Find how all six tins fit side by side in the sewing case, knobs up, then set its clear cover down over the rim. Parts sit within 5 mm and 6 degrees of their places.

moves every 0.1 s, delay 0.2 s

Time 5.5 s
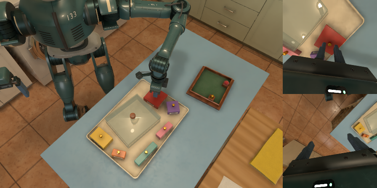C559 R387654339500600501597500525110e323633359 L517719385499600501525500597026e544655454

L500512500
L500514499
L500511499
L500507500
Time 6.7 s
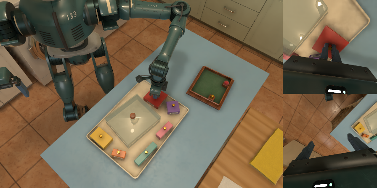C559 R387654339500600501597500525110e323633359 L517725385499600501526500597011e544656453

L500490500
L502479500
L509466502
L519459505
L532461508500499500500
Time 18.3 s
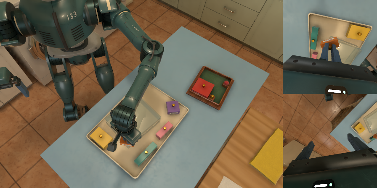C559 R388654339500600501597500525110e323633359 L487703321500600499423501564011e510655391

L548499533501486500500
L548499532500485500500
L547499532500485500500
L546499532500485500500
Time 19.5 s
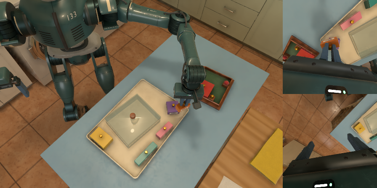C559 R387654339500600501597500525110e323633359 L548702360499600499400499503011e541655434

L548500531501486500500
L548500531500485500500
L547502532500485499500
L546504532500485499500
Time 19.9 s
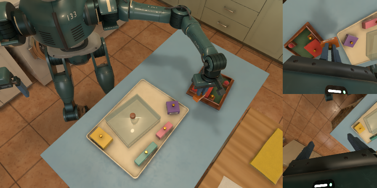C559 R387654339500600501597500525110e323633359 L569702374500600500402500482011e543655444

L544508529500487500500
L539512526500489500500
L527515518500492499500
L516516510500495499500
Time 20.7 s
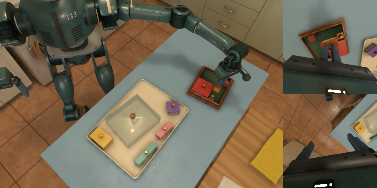C559 R388654339500600501597500525110e323633359 L594710391500600499410500456011e543656447

L500501500
hold
hold
hold
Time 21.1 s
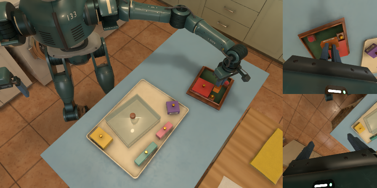C559 R388654339500600501597500525110e323633359 L594711390500600499410500456011e543656447

L500501500
L500502500
L499504500
L499505500
L500506500
L500506500
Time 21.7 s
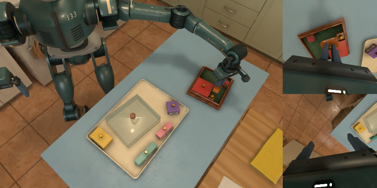C559 R387654339500600501597500525110e323633359 L594712390500600499410500456011e543657447

L499506500
L499505500
L500505500
L500505500
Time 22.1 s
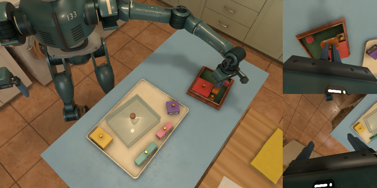C559 R388654339500600501597500525110e323633359 L594714390500600499410500456011e543657447

L499506500e500498501
L499505501
L499504501
L499505501
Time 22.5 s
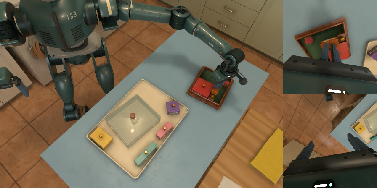C559 R388654339500600501597500525110e323633359 L594717390500600499410500456011e543658447

L500506500
L500506500
L499506499
L499505499
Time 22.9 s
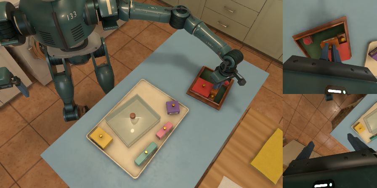C559 R388654339500600501597500525110e323633359 L593719391500600499410500456011e543658447

L499505499
L500506499
L500505499
L499503499
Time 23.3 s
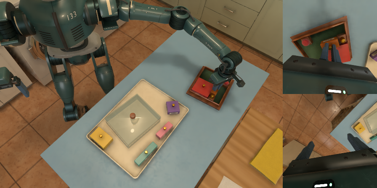C559 R387654339500600501597500525110e323633359 L593721391500600499410500456011e543659447

L499502499
hold
hold
hold
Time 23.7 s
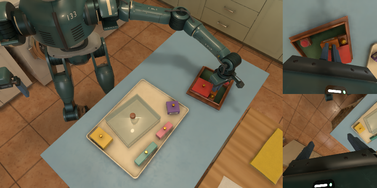C559 R388654339500600501597500525110e323633359 L593723390500600499410500456011e543659447

L499500499500500500515
L499500499500500500511
hold
hold
L501495501
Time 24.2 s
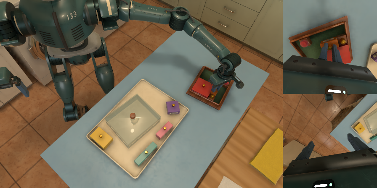C559 R387654339500600501597500525110e323633359 L593723390500600500410500456020e543659447

L501486501
L500475500
L498468498
L491470492500500500505
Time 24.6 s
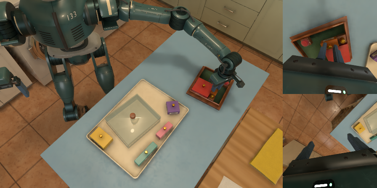C559 R388654339500600501597500525110e323633359 L593720390500600499410500456022e543658447

L480479482499500500500
L469488472
L462494465498499499500
L459496462498499499500
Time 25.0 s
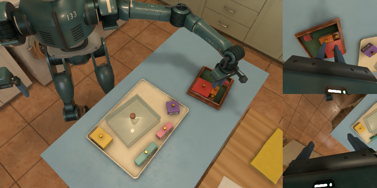C559 R387654339500600501597500525110e323633359 L589709387501600499410500456027e543655448

L458498463497499499500
L458499462497499499500
L458499462497499499500
L458499462497499499500e496499477
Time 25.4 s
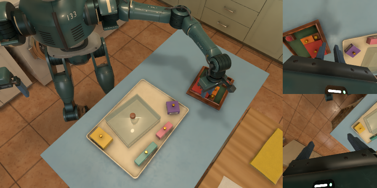C559 R387654339500600501597500525110e323633359 L572707371502600496411500455027e543656444

L459500463497499499500
L460501463497499499500
L459502463498499499500
L459501463497499499500
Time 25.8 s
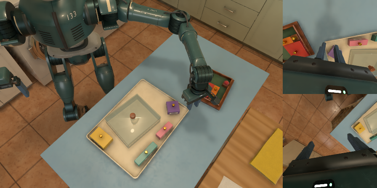C559 R388654339500600501597500525110e323633359 L554706356504600491411500454027e541656435

L459499464497499499500
L459499464497499499500
L459500463497499498500
L459502463497499498500
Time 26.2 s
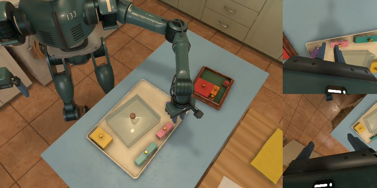C559 R387654339500600501597500525110e323633359 L537707340506599488412500452027e536658423

L459504463497499499500
L460507464497499499500
L462511466
L469516472498500499500
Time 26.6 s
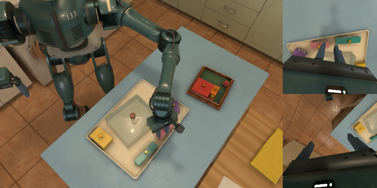C559 R387654339500600501597500525110e323633359 L519707325509598484413500451027e527659408

L479520480498500499500
L489518489
L495513496
L498507499
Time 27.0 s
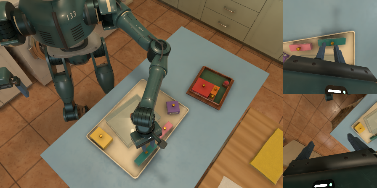C559 R387654339500600501597500525110e323633359 L506713313510598482413500450027e517661397

L499503500
L500501501
hold
hold
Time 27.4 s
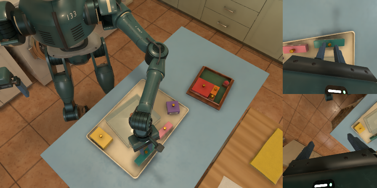C559 R388654339500600501597500525110e323633359 L504717312510598481413499450027e515663396

hold
L500504500
L500508500
L500513500
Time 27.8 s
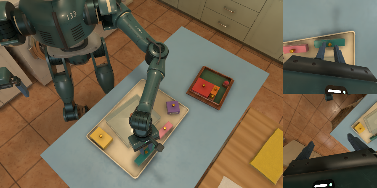C559 R387654339500600501597500525110e323633359 L504717312510598481413499450027e515663396

L500514500
L500511500
L500507500
hold
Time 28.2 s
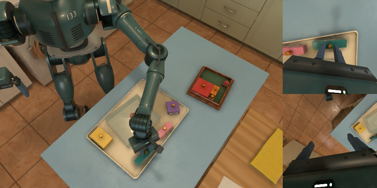C559 R387654339500600501597500525110e323633359 L504723312510598481413499450027e515665396

hold
L501500500500500500473
hold
hold
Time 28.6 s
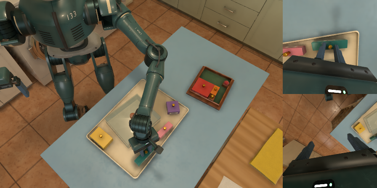C559 R387654339500600501597500525110e323633359 L504724312510598481413500450027e515666396

hold
hold
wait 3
L500491500
L501480501
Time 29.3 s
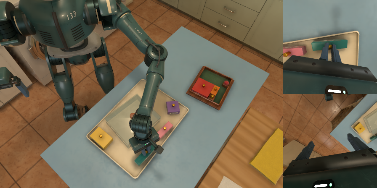C559 R387654339500600501597500525110e323633359 L505724312510598481413499450011e515666396

L507465506500499500500
L514457512500498500500
L525460520500498500500
L533470526500498500500
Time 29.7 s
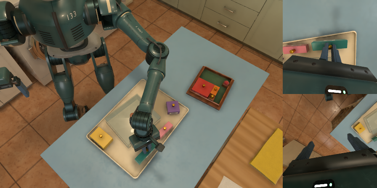C559 R387654339500600501597500525110e323633359 L506716313510598481413500450011e517662397

L540480532500498500500
L542487535500497500500e527492534
L543493535e524494535
L543498533501498500500e520497535
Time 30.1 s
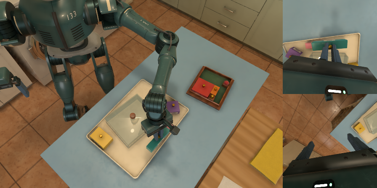C559 R387654339500600501597500525110e323633359 L519702323511598481415500447011e527657408

L543501534501497500500
L543500534500497500500
L543499534500497500500
L544501534
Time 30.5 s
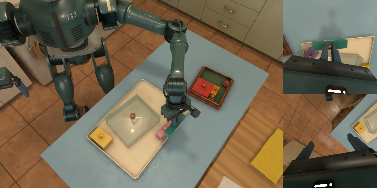C559 R387654339500600501597500525110e323634359 L537701338512598482417500444011e537655423

L544500534500498500500
L544499534500497500500
L544499535500497500500
L545501535500497500500
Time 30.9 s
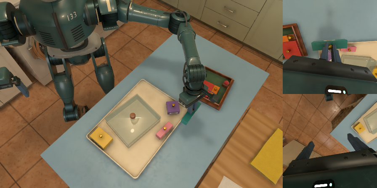C559 R387654339500600501597500525110e323634359 L556701352512598482419500441011e542655437

L545501535500497500500
L543501535
L543502535500498499500
L542505534500497499500
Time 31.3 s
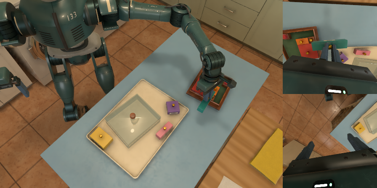C559 R388654339500600501597500525110e323634359 L575701367513598483422499438011e543655448

L539509531501497500500
L535512527
L524514518500499500500
L513515510
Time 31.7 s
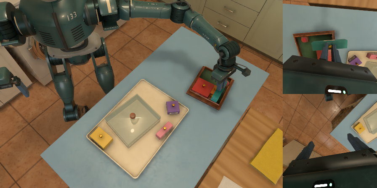C559 R387654339500600501597500525110e323634359 L593703381513598483424499435011e544655453

L505511504
L501507501
hold
L499502500
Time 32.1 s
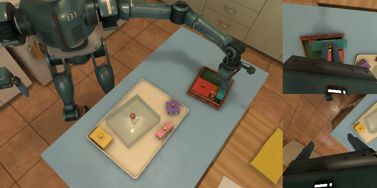C559 R388654339500600501597500525110e323634359 L600709387513598483424499435011e544656453

hold
hold
hold
L500501499
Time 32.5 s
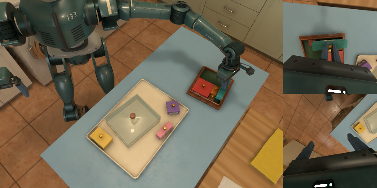C559 R387654339500600501597500525110e323634359 L600710387514598483424499435011e544656453

L500503499
L500505500
L500506500
L500506500
L500505499
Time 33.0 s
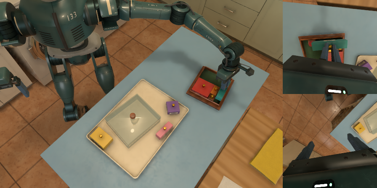C559 R388654339500600501597500525110e323634359 L600711386513598484424499435011e544656453

L500505499
L500505500
L500505500
L500505500e500497500
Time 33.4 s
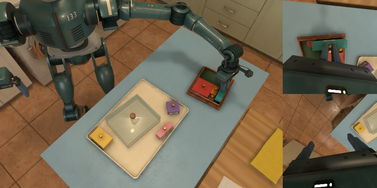C559 R387654339500600501597500525110e323634359 L600714386513598483424499435011e544657453

L500506500
L501505500
L500506500
L500505500
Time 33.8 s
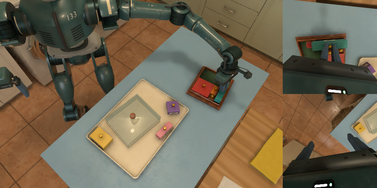C559 R388654339500600501597500525110e323633359 L600716386514598483424499435011e543657452

L500505500
L500505501
L500506500
L500507500
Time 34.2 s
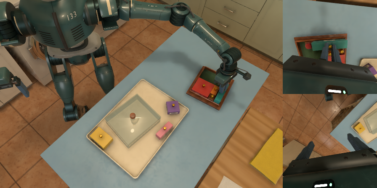C559 R387654339500600501597500525110e323633359 L600718386514598483424499435011e543657452

L500506500
L499506500
L500505500
L500503500
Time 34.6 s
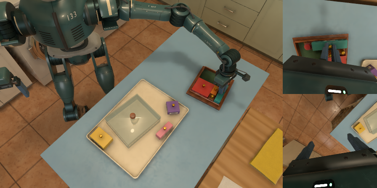C559 R387654339500600501597500525110e323633359 L600721386513598484424499435011e543658452

hold
hold
L500501500500500500514
L500501500500500500511
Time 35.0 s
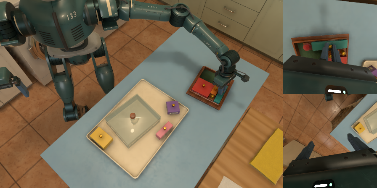C559 R387654339500600501597500525110e323633359 L600722386514598484424500435011e543658452

hold
hold
L500495500
L500487500
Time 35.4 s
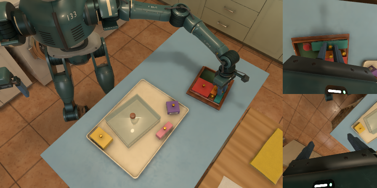C559 R387654339500600501597500525110e323633359 L600722386514598484424500435022e543658452

L499477500
L499469499
L491469497500499500505
L478478493501499501500
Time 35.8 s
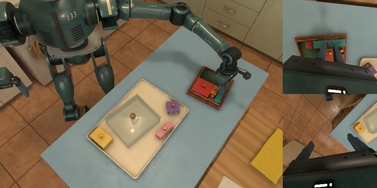C559 R387654339500600501597500525110e323633359 L600716386514598484424500435022e543657453

L465487490502499502500
L456493487503499503500
L450496486503499503500
L449498486504498504500
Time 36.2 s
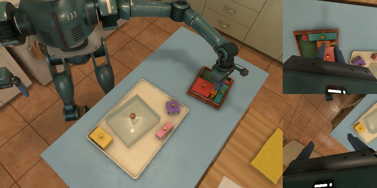C559 R387654339500600501597500525110e323633359 L589707383513598485425500434027e544655456

L449500486504498504500
L449501485504498504500
L449503485504498504500
L449504485504499505500
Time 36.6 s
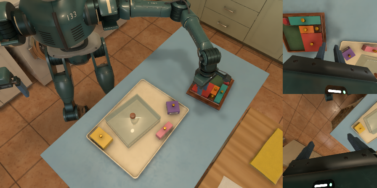C559 R387654339500600501597500525110e323633359 L568706377509599491427500432027e544655456

L452509486504499504500e499502483
L456514487504499504500e499502482
L465518490503499503500
L479520493501499502500
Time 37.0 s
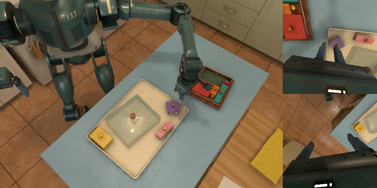C559 R388654339500600501597500525110e323633359 L547709371503600497428500430027e543656450

L490517497
L496512499500500501500
L499507499
L500504500
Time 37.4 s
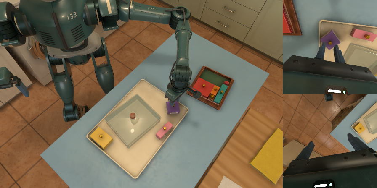C559 R388654339500600501597500525110e323634359 L539717369501600499429500429027e543658445

hold
hold
L501504499
L502508498
L501513498
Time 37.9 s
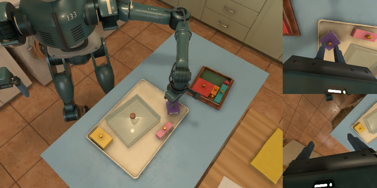C559 R387654339500600501597500525110e323634359 L539718369500600499429500429027e543658445

L500514499
L500512500
L500507500
L500503500
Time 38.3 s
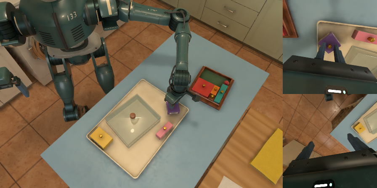C559 R387654339500600501597500525110e323634359 L539723368500600499429500429027e543660444

hold
L500500500500500500473
hold
hold
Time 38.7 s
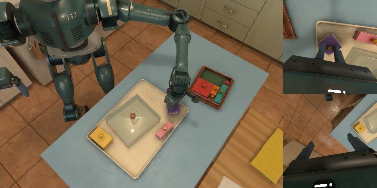C559 R387654339500600501597500525110e323634359 L539725368500600499429500429027e542660444

hold
hold
hold
L500491500500499500500
